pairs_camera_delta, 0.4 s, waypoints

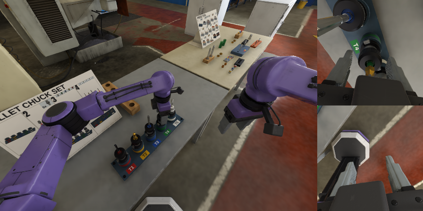R 247 73 428, 0 66 76, 98 -15 13, 59. L 14 51 618, 0 66 75, -27 -72 64, 66. Base. Head 0 49. Camera 1473, 0 -66 -75

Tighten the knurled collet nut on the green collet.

R: position x=+0 y=+0 z=+0 rotation rx=+0.0 ry=-0.1 rz=-0.1 | L: position x=-1 y=+0 z=+0 rotation rx=+0.4 ry=-23.0 rz=-26.2 | base forward=+0 left=+0 turn_left=+0.0
